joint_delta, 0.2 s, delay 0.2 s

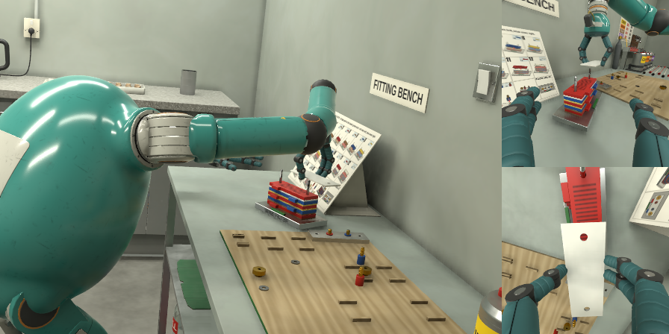R joints 110 55 -58 67 86 -104 50, 632 -226 158, -1 0 -100, 97 -23 -1, 51, tips 0 -35 146, 12 34 147, -12 34 147. L joints 92 59 -77 80 9 39 157, 621 19 129, 18 -98 -9, -98 -18 0, 126, tips 0 75 145, 12 -74 147, -12 -74 147. Torso joints 366. Base. Camera -782 -1230 583, 73 64 -24, 67 -73 11

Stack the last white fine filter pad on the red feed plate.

R539401491404477503481485t500510498i500491499m500492499 L500500500501500499500500 B500500500
